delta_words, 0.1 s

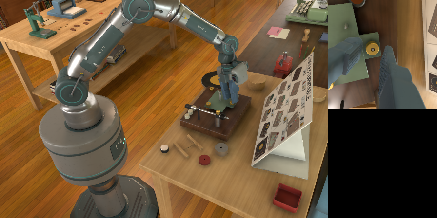R 221 787 983, 14 97 -20, 55 -24 -80, 30. Base. Camera 876, -7 63 77, 99 10 0

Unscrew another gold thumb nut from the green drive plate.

R right 1 down 4 tipaway 0 B500500500
